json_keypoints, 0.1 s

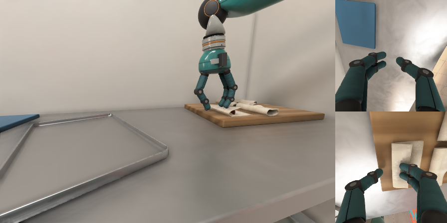R 507 -283 897, -1 -12 -99, -8 -99 12, 36, tips 0 -27 146, 12 26 147, -12 26 147. L 442 367 982, 17 1 -99, -98 -6 -17, 21, tips 0 20 145, 12 -19 146, -12 -19 146. Base. Head -18 12. Camera 183 -29 955, 93 -30 -21, -31 -95 0
{"right": {"points": [508.8, -268.3, 1016.5, 509.8, -255.1, 894.0, 505.2, -310.6, 900.8], "thumb": [0.0, -27.0, 145.5], "index": [11.5, 26.2, 147.0], "middle": [-11.5, 26.2, 146.8]}, "left": {"points": [421.3, 366.1, 1100.4, 421.7, 365.9, 978.7, 462.2, 368.5, 985.8], "thumb": [0.0, 19.6, 145.2], "index": [11.5, -18.8, 146.5], "middle": [-11.5, -18.6, 146.3]}, "base": [0.0, 0.0, 0.000], "head": [-0.313, 0.209]}

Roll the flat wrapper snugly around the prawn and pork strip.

{"right": {"points": [508.4, -269.3, 1016.7, 509.3, -256.6, 894.2, 504.8, -311.2, 900.9], "thumb": [0.0, -25.6, 145.5], "index": [11.5, 24.2, 146.9], "middle": [-11.5, 24.3, 146.8]}, "left": {"points": [421.3, 366.0, 1100.5, 421.6, 365.9, 978.7, 462.2, 368.5, 985.8], "thumb": [0.0, 19.6, 145.3], "index": [11.5, -19.1, 146.8]}, "base": [0.1, -0.1, 0.000]}
